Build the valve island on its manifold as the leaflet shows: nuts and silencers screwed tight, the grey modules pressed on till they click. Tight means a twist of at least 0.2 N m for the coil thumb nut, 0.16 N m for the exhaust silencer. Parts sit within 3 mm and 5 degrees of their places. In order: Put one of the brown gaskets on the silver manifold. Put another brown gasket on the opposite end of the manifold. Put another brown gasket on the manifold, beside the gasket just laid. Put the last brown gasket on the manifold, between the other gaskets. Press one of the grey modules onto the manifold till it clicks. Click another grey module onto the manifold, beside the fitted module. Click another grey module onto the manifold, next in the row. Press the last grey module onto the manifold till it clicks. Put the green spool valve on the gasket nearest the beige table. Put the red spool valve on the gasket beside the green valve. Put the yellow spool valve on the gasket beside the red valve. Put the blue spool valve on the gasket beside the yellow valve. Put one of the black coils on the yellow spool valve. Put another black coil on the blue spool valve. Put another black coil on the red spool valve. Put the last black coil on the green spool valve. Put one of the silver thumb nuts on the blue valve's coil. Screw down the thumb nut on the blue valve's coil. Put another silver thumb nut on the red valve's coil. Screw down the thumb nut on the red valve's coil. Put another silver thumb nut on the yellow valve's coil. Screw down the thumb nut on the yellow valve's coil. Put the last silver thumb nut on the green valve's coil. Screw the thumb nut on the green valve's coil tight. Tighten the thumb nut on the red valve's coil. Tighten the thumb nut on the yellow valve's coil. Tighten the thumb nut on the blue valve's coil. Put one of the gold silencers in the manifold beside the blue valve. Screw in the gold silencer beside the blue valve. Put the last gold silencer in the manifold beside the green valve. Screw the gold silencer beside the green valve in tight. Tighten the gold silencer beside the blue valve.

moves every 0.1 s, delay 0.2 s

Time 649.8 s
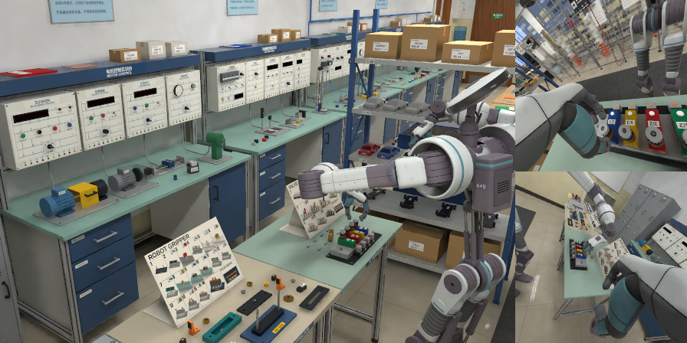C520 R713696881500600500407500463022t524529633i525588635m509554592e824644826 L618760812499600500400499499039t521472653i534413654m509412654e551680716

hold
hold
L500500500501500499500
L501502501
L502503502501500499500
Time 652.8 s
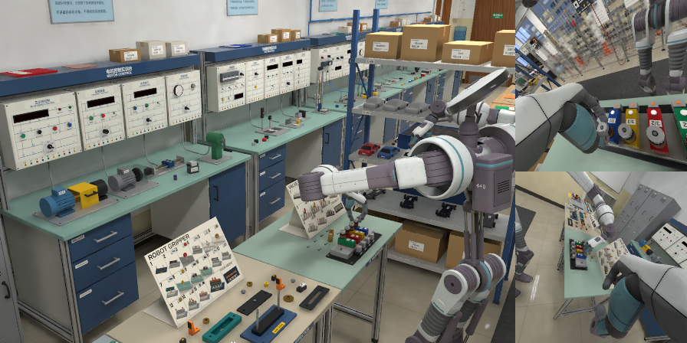C520 R713696881500600500407500463022t524529633i525588635m509554592e824643826 L619762812500600501400500507015t522461653i534423655m508427653e552682718

L501500500500514500500t500479493i498512496m500508497
L500500500499514500500t499477492i498513496
L500500500499514500500
L500500499500515501500t497477492e505496515
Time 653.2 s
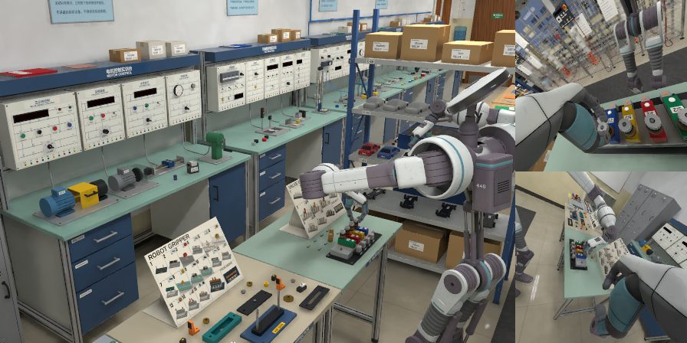C520 R713696881500600500407500463022t524529633i525588635m509554592e824643826 L619762812501600501403501526015t525460653i534423655m508428653e554683723

L501500499500514501500
L501500499500511501500
L500499499499507500500
L500499499499505500500
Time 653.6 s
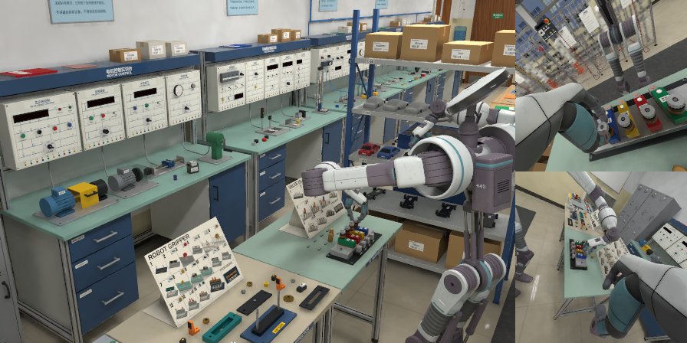C520 R713696881500600500407500463022t524529633i525588635m509554592e824644826 L619762813501600501409500542013t522460653i535423655m508429653e556682727

L500500499500505500500
L500500499500505501500
L500500498500505501500i497514495m500504498
L500500498500508500500
